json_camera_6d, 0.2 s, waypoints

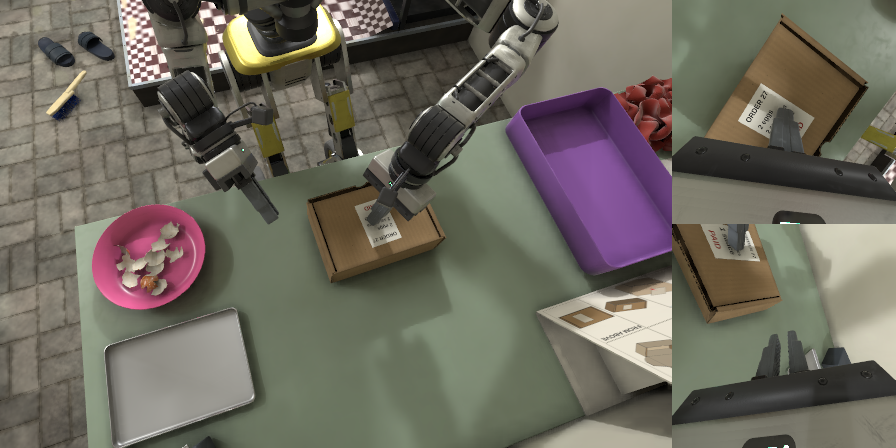R -109 -18 582, 51 79 34, 11 33 -94, 12. L 73 -13 657, -33 55 77, -66 -72 24, 0. Base. Camera 1498, 4 -35 -94
{"right": {"position": [-0.109, -0.018, 0.582], "rotation": [0.850, -0.520, -0.083, 0.112, 0.332, -0.937], "gripper": 0.012}, "left": {"position": [0.073, -0.013, 0.657], "rotation": [-0.681, 0.427, -0.595, -0.656, -0.717, 0.237], "gripper": 0.000}, "base": [0.000, 0.000, 0.000]}

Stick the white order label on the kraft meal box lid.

{"right": {"position": [-0.147, -0.001, 0.565], "rotation": [0.805, -0.578, -0.137, 0.049, 0.294, -0.955], "gripper": 0.012}, "left": {"position": [0.067, -0.033, 0.655], "rotation": [-0.681, 0.426, -0.595, -0.656, -0.717, 0.237], "gripper": 0.000}, "base": [0.000, 0.000, 0.000]}
